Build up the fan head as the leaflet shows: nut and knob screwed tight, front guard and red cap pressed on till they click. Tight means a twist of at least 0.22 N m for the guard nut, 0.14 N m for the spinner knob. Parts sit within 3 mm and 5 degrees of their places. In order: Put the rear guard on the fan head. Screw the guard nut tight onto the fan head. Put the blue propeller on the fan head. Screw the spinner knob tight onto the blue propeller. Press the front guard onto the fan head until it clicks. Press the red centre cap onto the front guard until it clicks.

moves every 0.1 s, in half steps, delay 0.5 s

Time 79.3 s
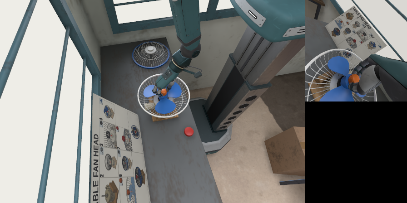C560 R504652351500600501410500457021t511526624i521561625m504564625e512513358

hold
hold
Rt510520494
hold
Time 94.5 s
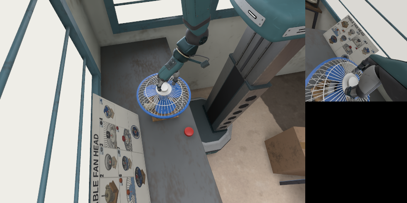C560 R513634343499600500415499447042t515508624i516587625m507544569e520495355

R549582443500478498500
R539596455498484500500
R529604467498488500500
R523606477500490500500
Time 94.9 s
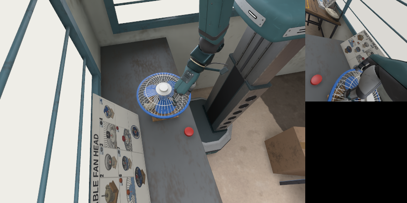C560 R525639329499600500428499430043t515507624i516586626m506543574e530500339

R518598484
R512586490498498498500
R506572494
R502554498500498500500
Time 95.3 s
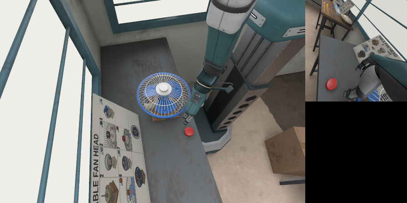C560 R533659319499600500438500421043t515507624i516586625m507543574e535521327

R500528500
hold
R500500500
hold
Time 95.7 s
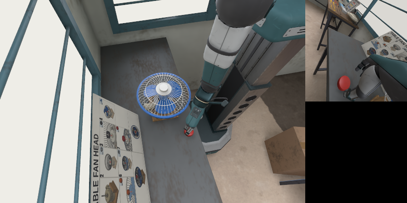C560 R536679316500600500441500419043t515507624i516586625m507543574e538540324

R500502500
R498512500
R498522498
R500526500
R500524500
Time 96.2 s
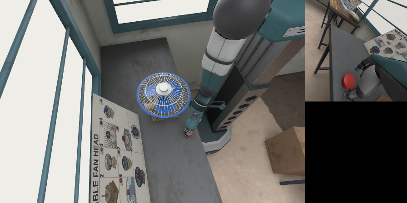C560 R536682316500600500441500419043t515507624i516586625m507543574e538544325

R500516500
hold
hold
hold
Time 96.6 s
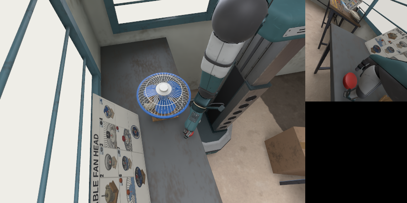C560 R536686316500600500441500419043t515507624i516586625m507543574e538548325

Rt500512500i500488500
hold
Rt500511500i500489500
Rt500508500
Rt500502500i500495499
Rt501511498i501485497m500500498
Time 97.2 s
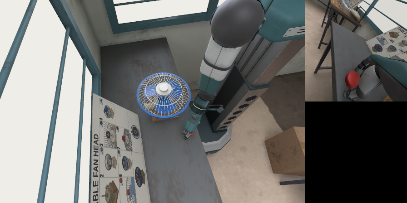C560 R536688316500600500441500419042t515507624i516586626m507543574e539550326

Rt502521495i503476493m500500497
Rt502524494i503475493m500500497
R500482502t502527493i503474492m500500497
R500452502500502500500i503474493m500500497
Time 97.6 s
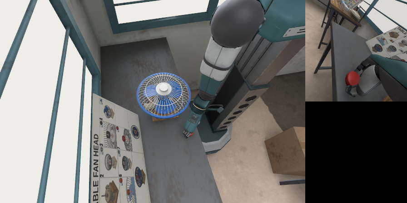C560 R536688316500600500441500419027t515517625i515576626m507543574e539550326

R498424504m500500497
R496406508500502500500m500500497
R492398512500504500500
R488398516500506500500i502473492m500500497
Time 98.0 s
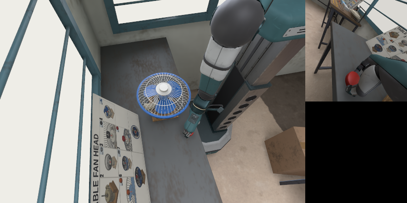C560 R536687316500600500441500419025t516518624i515573625m507543570e538548325

R484400518500508500500
R479400521502508500500
R475402525502510500500m500501498
R471406531500514500500
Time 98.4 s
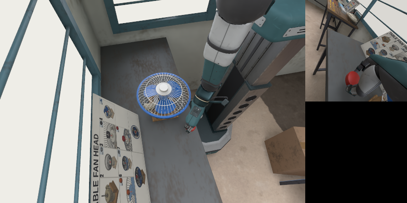C560 R535667317500600500440500420025t516519624i516574625m507543567e536529325

R469410537500516500500
R465418545502518500500
R457426553502522500500
R450434561500524500500
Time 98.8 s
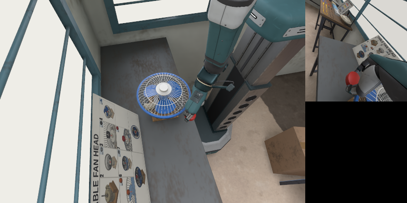C560 R530643322500600500433500425025t516518624i514573625m507544564e534506332

R442450567502526500500
R436472574502530500500
R436504572500530500500
R442542563502524500500
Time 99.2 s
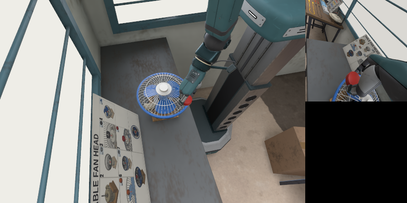C560 R522625333500600499423500436025t516518624i514573625m507544563e533487345

R455564545502516500500
R475564527502508500500t501525493m500501500
R490556514500504502500
R496546506
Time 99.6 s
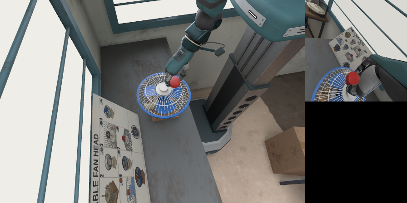C560 R509622347500600499411500454025t516519624i514573625m507544563e529480360

R498530502
hold
R500502502
hold
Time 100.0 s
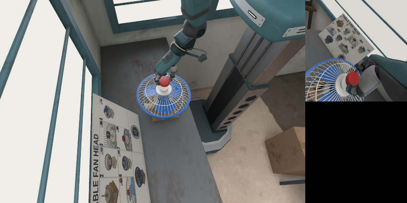C560 R504634352500600500409500459026t515518624i514573625m507545563e518494362

R500500500
R500504498
R502512496498504498500
R502516496496504498500
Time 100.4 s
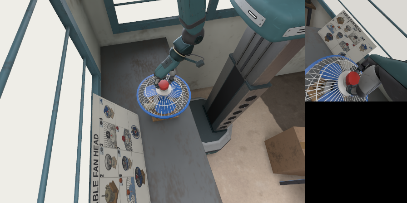C560 R504638352500600500409500459026t515518624i514573625m507545563e516498361

R500516498
R500514500t500525494
R500510500
R500506500
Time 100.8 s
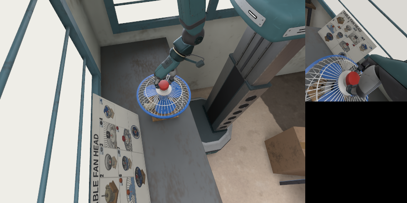C560 R504639352501600499408500460026t515518624i514573625m507545563e516499361

hold
hold
R498500504500502500500t501519496i503480495
R498496506t501507499i501493499
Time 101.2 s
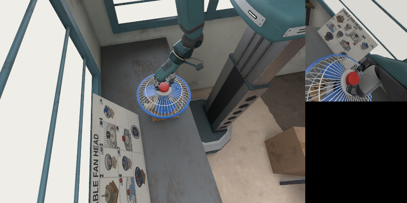C560 R504642351501600498408500461026t514518624i514573625m507545563e515503360

R500488504t500499500i500501500
R500480504t499497500i499503500
R500476502t499495500i499505500
R500478500t500496500i500505500m500499505
